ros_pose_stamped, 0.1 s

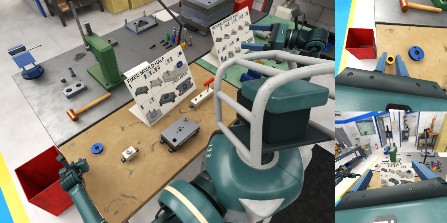R 303 -358 533, 93 34 -16, 36 -93 8, 110. L 617 369 55, 74 -21 -64, -28 -96 0, 25. Base. Camera -10 322 948, 48 -41 -77, -68 -73 -3
right_pose: {position: {x: 0.3025, y: -0.3579, z: 0.5329}, orientation: {x: -0.743, y: -0.163, z: -0.643, w: 0.088}}
right_gripper: {position: 0.1100}
left_pose: {position: {x: 0.6165, y: 0.3687, z: 0.0553}, orientation: {x: 0.896, y: -0.127, z: 0.422, w: 0.059}}
left_gripper: {position: 0.0249}
base: {forward: 0.0000, left: 0.0000, turn_left: 0.000}

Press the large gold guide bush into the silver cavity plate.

right_pose: {position: {x: 0.3023, y: -0.3581, z: 0.5330}, orientation: {x: -0.743, y: -0.163, z: -0.643, w: 0.088}}
left_pose: {position: {x: 0.6168, y: 0.3693, z: 0.0816}, orientation: {x: 0.895, y: -0.127, z: 0.423, w: 0.059}}
left_gripper: {position: 0.0151}
base: {forward: -0.0001, left: 0.0002, turn_left: 0.000}
